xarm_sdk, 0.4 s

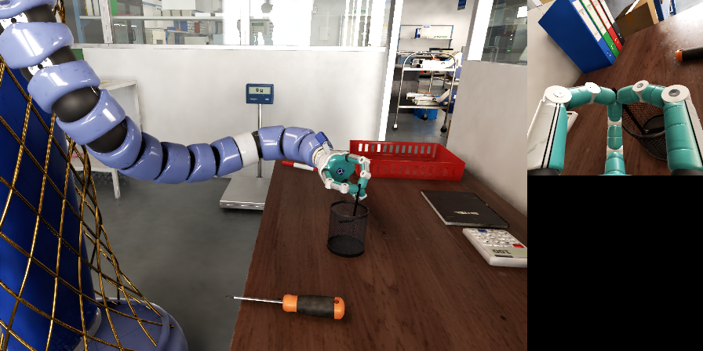R 764 -129 137, 43 -90 -12, -49 -12 -86, 2, tips 0 -8 133, 10 5 132, -7 3 133. Camera 630 -849 427, -9 93 -35, 99 10 1
arm.set_servo_cartesian([764.4, -128.8, 137.3, -98.0, -29.3, -150.5])
arm.set_gripper_position(14)
arm.move_thumb(0.0, -8.4, 132.6)
arm.move_index(10.1, 5.5, 132.2)
arm.move_middle(-6.7, 3.3, 132.8)

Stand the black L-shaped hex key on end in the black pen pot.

arm.set_servo_cartesian([764.1, -128.1, 140.1, -98.0, -29.3, -150.5])
arm.set_gripper_position(19)
arm.move_thumb(0.0, -13.4, 132.6)
arm.move_index(12.1, 6.5, 131.2)
arm.move_middle(-10.7, 6.3, 131.8)
